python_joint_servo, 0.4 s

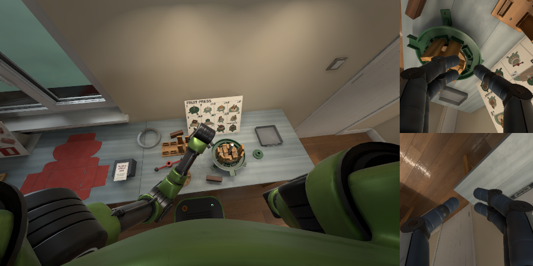R joints 77 12 118 -25 -96 -134, 156 -696 312, 14 -11 -98, 64 77 0, 20, tips 0 -19 146, 12 18 147, -12 18 147. L joints -42 8 110 -25 -89 -116, 454 -93 242, 2 -28 -96, 92 37 -9, 19, tips 0 19 145, 12 -17 147, -12 -18 147. Torso joints 740. Base. Head -6 59. Camera 100 -10 950, 51 -5 -86, -10 -99 0
right.servo_j([1.350, 0.213, 2.053, -0.439, -1.669, -2.345])
right.gripper.move(0.020)
right.move_thumb(0.000, -0.019, 0.146)
right.move_index(0.012, 0.018, 0.147)
right.move_middle(-0.012, 0.018, 0.147)
left.servo_j([-0.738, 0.141, 1.919, -0.441, -1.561, -2.024])
left.gripper.move(0.019)
left.move_thumb(0.000, 0.019, 0.145)
left.move_index(0.012, -0.017, 0.147)
left.move_middle(-0.012, -0.018, 0.147)
torso.move(0.740)
base.move(0.000, 0.000, 0.000)
head.move(-0.101, 1.029)

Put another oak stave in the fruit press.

right.servo_j([1.350, 0.213, 2.052, -0.440, -1.668, -2.345])
left.servo_j([-0.400, 0.034, 1.980, -0.131, -1.364, -2.511])
left.move_thumb(0.000, 0.018, 0.145)
left.move_middle(-0.012, -0.017, 0.147)
